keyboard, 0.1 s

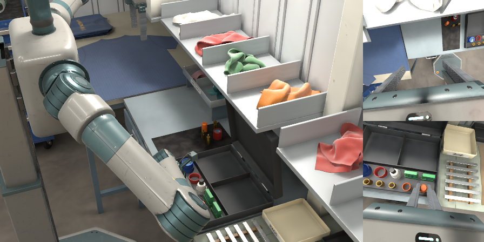R 43 1125 1092, 46 87 18, 36 0 -93, 23. L -193 774 1736, 0 100 0, 35 0 -94, 128. Base. Camera 1191, -1 58 82, 100 2 0

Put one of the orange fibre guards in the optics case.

R> f2 x5
